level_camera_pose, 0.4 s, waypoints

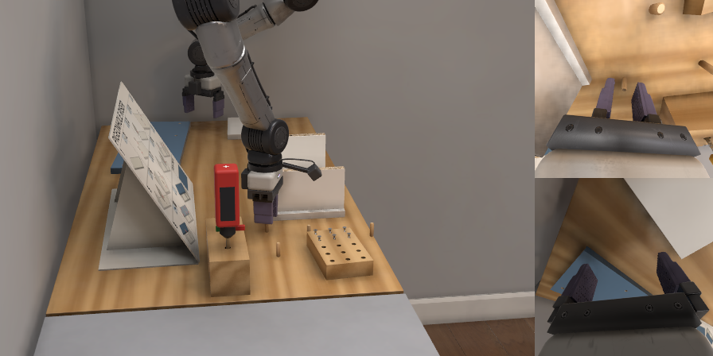R -193 632 2217, 0 100 0, 84 0 -53, 94. L -11 656 1510, 0 100 0, -24 0 -97, 30. Base. Camera 1477, 0 36 93, 100 1 0
R452658804500600500584500447094 L497664628500600500476500403030 B500500500

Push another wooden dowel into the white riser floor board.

L497667627
